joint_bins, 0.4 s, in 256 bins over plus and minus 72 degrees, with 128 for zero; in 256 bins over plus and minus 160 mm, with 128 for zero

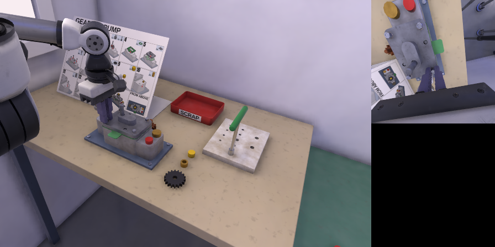R joints -87 99 94 135 86 80 45, 559 117 99, 0 0 -100, -100 3 0, 9. Torso joints 664. Base. Camera 124 -336 517, 74 34 -58, 46 -88 7

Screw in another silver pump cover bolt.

128 126 128 128 129 130 209 18 127 128 128 128
